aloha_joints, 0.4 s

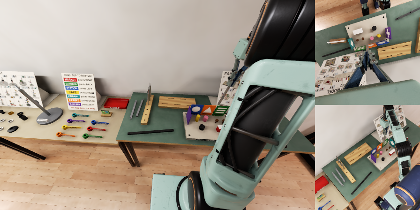R joints 3 17 -29 78 8 87 -31, 467 -200 325, 0 0 -100, 0 100 0, 3. Torso joints 280. Base. Camera 0 140 618, 70 4 -72, 6 -100 0
[0.049, 0.300, -0.505, 1.362, 0.146, 1.517, -0.538, 0.02, 0.280, 0.000, 0.000, 0.000]

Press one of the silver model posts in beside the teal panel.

[0.259, 0.501, -0.533, 0.989, 0.243, 1.705, -0.609, 0.00, 0.280, 0.000, 0.000, 0.000]
